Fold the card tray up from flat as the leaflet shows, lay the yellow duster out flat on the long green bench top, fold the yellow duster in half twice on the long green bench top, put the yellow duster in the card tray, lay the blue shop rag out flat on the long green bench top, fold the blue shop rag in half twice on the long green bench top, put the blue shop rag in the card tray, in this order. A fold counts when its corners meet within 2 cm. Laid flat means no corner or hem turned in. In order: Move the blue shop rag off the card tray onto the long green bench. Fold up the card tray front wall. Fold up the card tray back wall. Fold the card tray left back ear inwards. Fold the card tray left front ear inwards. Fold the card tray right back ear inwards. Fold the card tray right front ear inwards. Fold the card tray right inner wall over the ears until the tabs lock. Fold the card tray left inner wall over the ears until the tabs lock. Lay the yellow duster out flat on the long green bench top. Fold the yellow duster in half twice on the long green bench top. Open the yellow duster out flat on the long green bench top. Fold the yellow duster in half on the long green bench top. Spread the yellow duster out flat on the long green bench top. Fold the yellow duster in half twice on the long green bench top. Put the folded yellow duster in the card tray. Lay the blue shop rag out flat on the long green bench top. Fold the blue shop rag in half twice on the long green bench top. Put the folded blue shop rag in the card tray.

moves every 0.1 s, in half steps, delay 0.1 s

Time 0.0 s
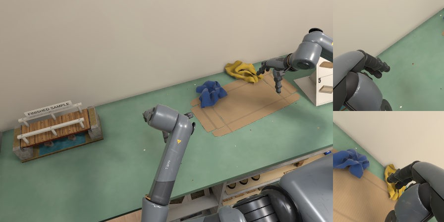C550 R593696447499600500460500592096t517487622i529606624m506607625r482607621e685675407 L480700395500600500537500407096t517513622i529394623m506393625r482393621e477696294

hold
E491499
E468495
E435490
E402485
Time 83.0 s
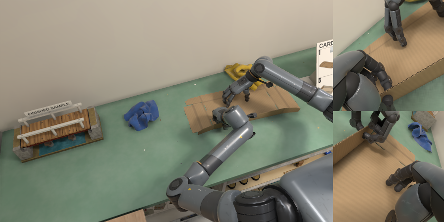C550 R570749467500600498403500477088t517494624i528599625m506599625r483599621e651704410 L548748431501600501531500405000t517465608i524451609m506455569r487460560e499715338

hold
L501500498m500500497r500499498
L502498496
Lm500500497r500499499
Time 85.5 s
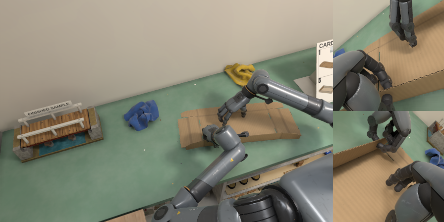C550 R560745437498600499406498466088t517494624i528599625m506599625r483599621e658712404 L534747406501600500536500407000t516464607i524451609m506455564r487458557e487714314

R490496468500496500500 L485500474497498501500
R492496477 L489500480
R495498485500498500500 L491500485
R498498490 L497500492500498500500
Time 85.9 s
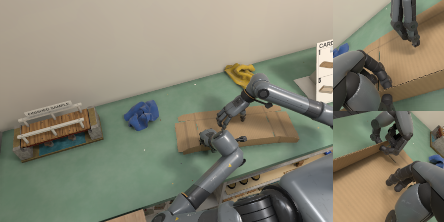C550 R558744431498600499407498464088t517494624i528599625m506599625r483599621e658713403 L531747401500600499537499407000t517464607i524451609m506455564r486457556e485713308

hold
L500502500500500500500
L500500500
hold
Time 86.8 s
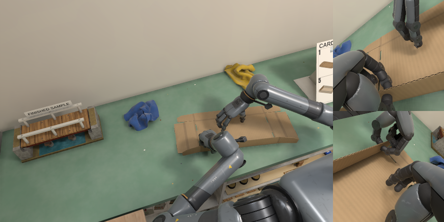C550 R557745430498600499407498464088t517494624i528599625m506599625r483599621e658713402 L530747401501600500541500409000t517464607i524451609m506455564r486457556e486713307

R496502498 L498500499500490500500
R494502498 L498500499500490500500
R494502498 L498498499500490500500
L498498499500490500500
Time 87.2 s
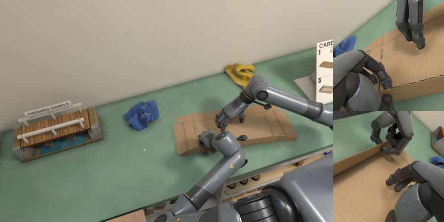C550 R556745430499600499407498464088t517494624i528599625m506599625r483599621e657714402 L530747401501600500547500412000t516464607i524451609m506455564r486457556e487715308

R496500498 L498500499500488500500
R495502496 L499500497499488502500
L499500497499490502500
R497502497 L498498499500490500500e501502509
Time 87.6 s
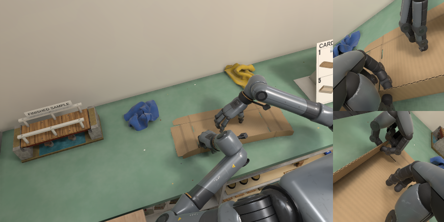C550 R556745430498600499407498464088t517494624i528599625m506599625r483599621e656714402 L530747400500600500555500416000t516464607i524451609m506455564r486457556e489716309

R494500498 L500498500500490500500
R494500498 L498498499500490500500
R496502498 L498500499500490500500
hold
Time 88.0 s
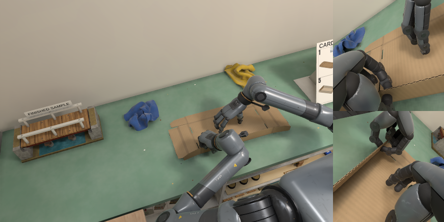C550 R555745429498600499407498463088t517494624i528599625m506599625r483599621e656714403 L529747400500600500561500420000t516464607i524451609m506455564r486457556e489717311

L500500500498496499500
R500500500
L500500500500498500500
hold
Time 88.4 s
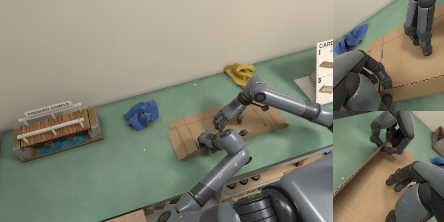C550 R554746429498600499407498463088t517494624i528599625m506599625r483599621e656714402 L529747400501600499563499423000t516464607i524451609m506455564r486457556e490718311

hold
Lt502496499i500505497
Lt500501500i500501500
Li500499500
Lt500502500i500498500
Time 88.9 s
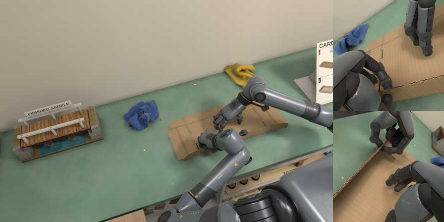C550 R554746429498600499407498464088t517494624i528599625m506599625r483599621e656714402 L529747400500600500564500423000t516464607i524451609m506455564r486457556e490718311

R500500500 Lt500502500i500497500
Lt500503500i500497500
Lt500508500i501488500m500501504r500501504
Lt501512500i502484500m500500506r500503506
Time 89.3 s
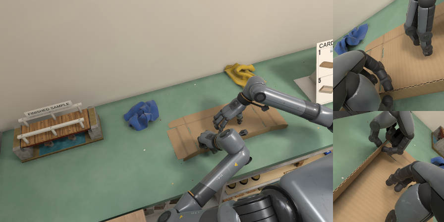C550 R554746429498600499407498464088t517494624i528599625m506599625r483599621e655714402 L529747400500600500564499423000t516467608i524448609m506455564r486457556e490718311

Lt501516500i502481500m500500506r500502507
Lt501513503i501483500m500500506r500501506
Lt500509502m500501505r500500505
Lt500503500m500501504
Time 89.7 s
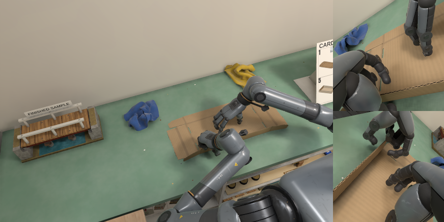C550 R554746429498600499407498464088t517494624i528599625m506599625r483599621e655714402 L529747400500600500564499423024t517482608i526428609m506455571r487460563e490718311

Lm500500502
Lm500500502
hold
Lm500500502
hold
Lm500499502
hold
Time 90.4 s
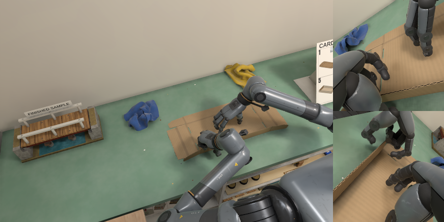C550 R554746429498600499407498464088t517494624i528599625m506599625r483599621e655714402 L529747400500600500564500423029t517485608i527422609m506457574r487460566e490718311

L500492500500504500500m500499502
L499470502500508500500
R499502497 L494454510501516498500m500500499
R499504497500502500500 L487450527500524494500
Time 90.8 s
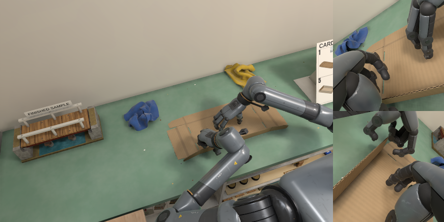C550 R554746429498600499407498464088t517494624i528599625m506599625r483599621e655714402 L529743400500600500560499420030t517485608i527422609m506456576r487460566e489717312

R499504497 L477462545499528491500
R501504498 L471482559500530489500e481472509
L470496568501530487500
R500502500500502500500 L468500567500530485500
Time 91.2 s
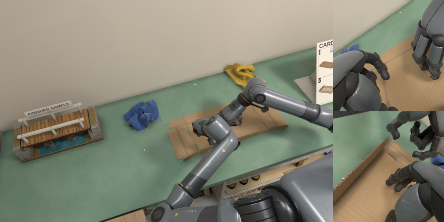C550 R554747428498600499407498464088t517494624i528599625m506599625r483599621e656715402 L524737411507600498542496409030t517485608i527422609m506456575r487460566e485712314

R499502497 L469500569500530485500
R499504497500502500500 L468500571502528486500
R499504497 L473504575503522488500
L482512581503514493500
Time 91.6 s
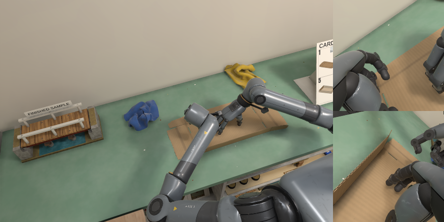C550 R554747428499600499406498466088t517494624i528599625m506599625r483599621e656715402 L518737426517598495521492403030t517485608i527422609m506456575r487460566e484708320

R501502498500502500500 L489520584
R501504498 L491524585500502500500
L492532577
R499504497 L494540560
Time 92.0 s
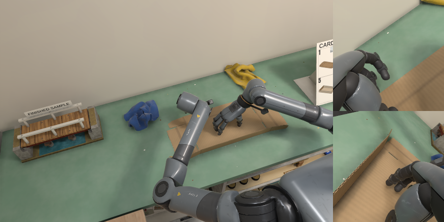C550 R554748428499600499406498467088t517494624i528599625m506599625r483599621e656715401 L515741444519598494516491402030t517485608i527422609m506456575r487460566e489707334

R499502497500502500500 L497544538
R499502497 L499540517
L501530503
hold
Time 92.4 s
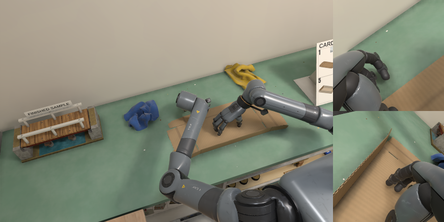C550 R554749427499600499405498468088t517494624i528599625m506599625r483599621e656716401 L514749451519598494516491402030t517485608i527422609m506456575r487460566e494707341

hold
hold
R500502500
R500508500
R500514500
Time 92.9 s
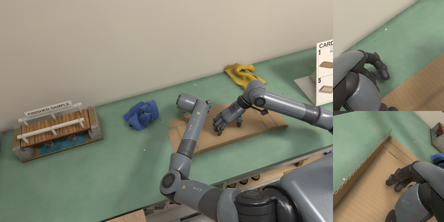C550 R554749427499600499405498467088t517494624i528599625m506599625r483599621e656716401 L514750451519598495516492402030t517485608i527422609m506456575r487460566e494708340

R500514500
R500516500
R500520500
R502524501t500501500
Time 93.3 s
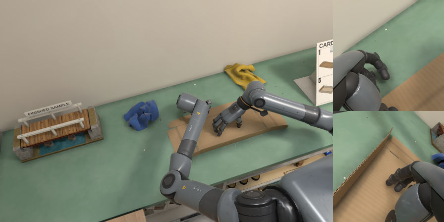C550 R553750427498600499405498467089t517493624i528599625m506599624r483599621e656716400 L514750450519598495516492402030t517485608i527422609m506456575r487460566e494708340

R502526501
R502528501t500502500m500502501
R504530502t500503500
hold
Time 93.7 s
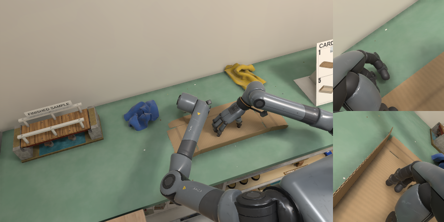C550 R553750427498600500405498468090t516492623i528599625m506598624r483599621e656716400 L515750450519598495516492402030t517485608i527422609m506456575r487460566e494708340

Rt501505501m500503502
Ri500500499m500503502
Rt501506501
Rm500504502
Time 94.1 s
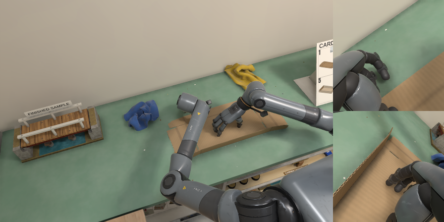C550 R553750427497600500405497468090t517492623i528598625m506598624r483599621e656716400 L515750450519598495516492402030t517485608i527422609m506456575r487460566e494708340

R502532501t501506501 L500504504
R502532501t501507502 L504506506
L510508506
Rm500504501 L514508508
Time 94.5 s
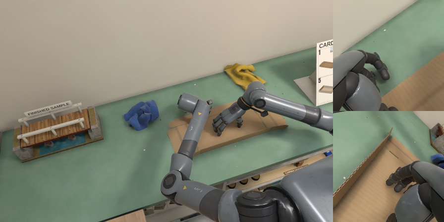C550 R553750427497600500405497468089t517492623i528599624m506598625r483599621e656716400 L516750450519598495516492402030t517485608i527422609m506456575r487460566e495708341

Rt501507502i500500501 L517508507
Rt501508502 L517508507
R502532501m500505501 L514508508
L508506508
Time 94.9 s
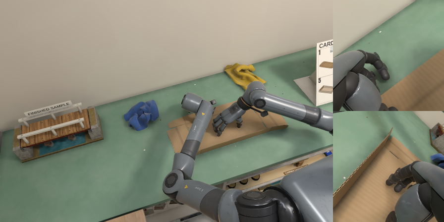C550 R554750427497600500405497468089t517493623i528599625m506599625r483599621e656716400 L520751451519598495516492402030t517485608i527422609m506456575r487460566e496709342

Rt501508502 L504506506
hold
hold
Rm500505500 L496504505
hold
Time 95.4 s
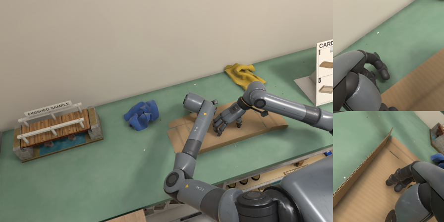C550 R554750427497600500405497468088t517494624i528599625m506599625r483599621e656716400 L521751451519598495516492402030t517485608i527422609m506456575r487460566e497709342

Rt501508501
L496506505
R500532500496500498500 L497508503
L497508503
L496508505
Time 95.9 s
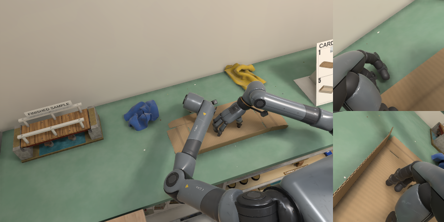C550 R554750427498600500405498468089t517494623i528599625m506599624r483599621e656716400 L521752451519598495516492402030t517485608i527422609m506456575r487460566e497710342

L498508506
L498508504
L498508504
L498508506
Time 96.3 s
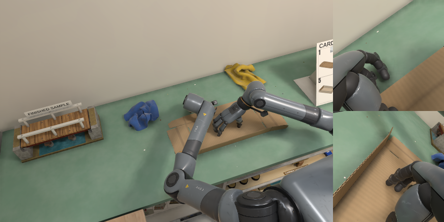C550 R554750427498600500405498468089t516494623i528599625m506599624r483599621e656716400 L521752451519598495516492402030t517485608i527422609m506456575r487460566e497710342

Rt502509501 L498508506
Rm500505501 L496508505
Rt502509502 L497510503
Rt502510502
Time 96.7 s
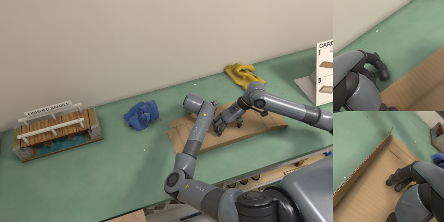C550 R554750427498600500405498468089t517493623i528599625m506600624r483599621e656716400 L521753452519598495516492402030t517485608i527422609m506456575r487460566e497710342

L498508504
hold
Rt502510502m500504501
hold
Li500500501
hold
L497508503
L497508501
Rt502511502 L498508499
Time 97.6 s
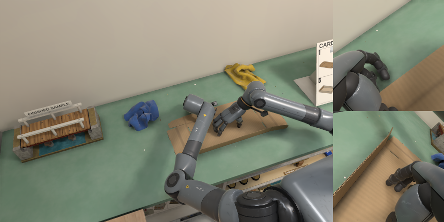C550 R554750427498600500405498467089t517494623i528599625m506599624r483599621e656716400 L521754451519598495516492402030t517485608i527423609m506456575r487460566e497710342

L498508499
L498508499
L498508499
L496508498
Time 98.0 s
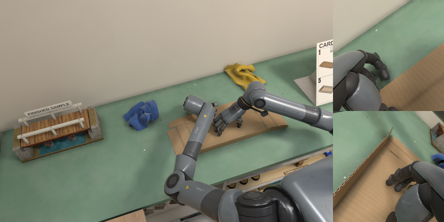C550 R554750427498600500405498467089t517494623i528599625m506600624r483599621e656716400 L521754451519598496516492402030t517485608i527422609m506456575r487460566e497711341

L496508498
L496508498
L497508497
hold
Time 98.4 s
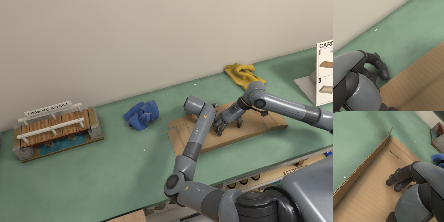C550 R554750427498600500405498467089t517494623i528599625m506600624r483599621e656716400 L522754450519598496516492402030t517485608i527422609m506456575r487460566e497711340

L498508499
L498508499
L496508498
L498510499i500501500
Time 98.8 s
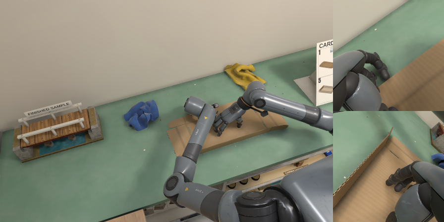C550 R554750427498600500405498467089t517494623i528599625m506600624r483599621e656716400 L522754449519598496516492402030t517485608i527422609m506456575r487460566e496711340

L498510499i500502500
L497508501i500503500
Rt503511503
Li500504500
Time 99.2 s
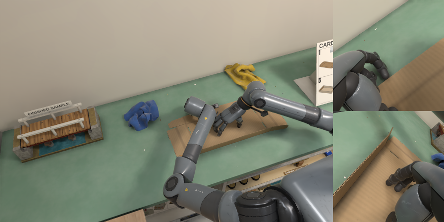C550 R554750427498600500405498467089t517494623i528599625m506600624r483599621e656716400 L522753448519598496516492402031t517485608i527420609m506456575r487460566e496711339

Li500504500
Rt502511502 Li500505500
hold
Rt502510501 L497510501
Rt502509501 L498510499i499505500
